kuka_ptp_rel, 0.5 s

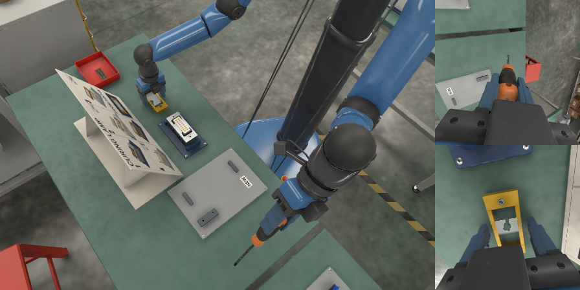R joints 16 19 57 0 -76 -104, 514 -340 841, 0 0 -100, 100 -4 0, 68. L joints 13 27 108 7 -106 63, 628 319 1209, 50 0 -87, 83 -29 47, 31. Torso joints 845. Base. Camera 844 347 1824, -35 -34 -88, -76 65 5

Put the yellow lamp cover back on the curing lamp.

R: PTP_REL {A1 -0.09, A2 0.31, A3 -1.28, A4 -0.01, A5 0.92, A6 0.10}
R: GRIP(64.1)
L: GRIP(0.5)
